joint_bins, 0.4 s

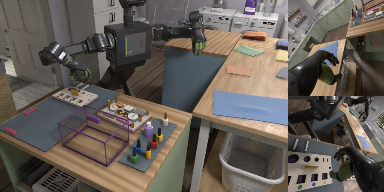R joints 124 107 -99 107 126 -108 -73, 237 -446 135, 0 0 -100, 6 100 0, 43, tips 15 18 124, 23 77 125, 6 76 125, -10 40 66, -21 39 59. L joints 77 68 -41 125 88 -90 29, 399 249 205, 1 0 -100, -91 42 -1, 32, tips 15 -23 124, 24 -70 125, 7 -70 125, -10 -41 66, -21 -39 60. Torso joints 356. Base. Camera 1352 -825 698, -70 50 -50, 58 82 1

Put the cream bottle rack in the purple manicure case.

84 130 161 126 139 104 75 88 128 128 129 128 125 129 128 125 128 128 128 130 128 127 129 129 128 128 128 128 127 128 86 128 128 128 128 128 128 128 128 128 128 128 128 128 128 128 127 128 128 128
